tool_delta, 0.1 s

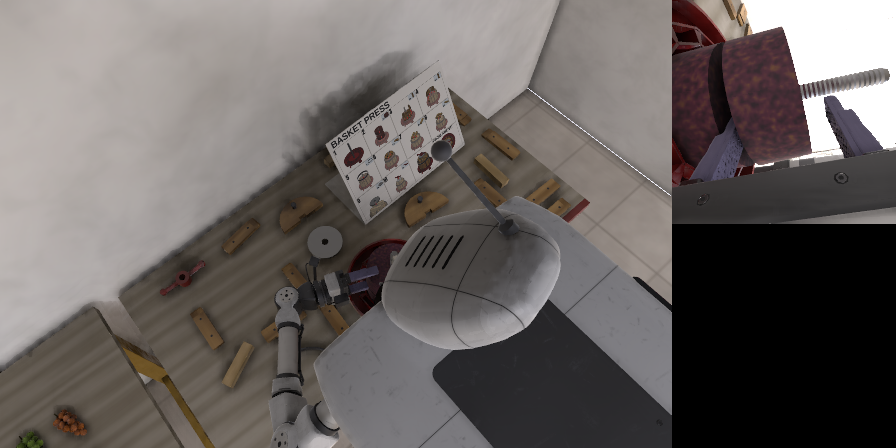R -2 1278 471, 96 3 29, 3 -100 1, 73. Base. Camera 2147, -7 90 44, 100 8 0

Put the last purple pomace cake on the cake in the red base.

R501502481499500500498 B500500500
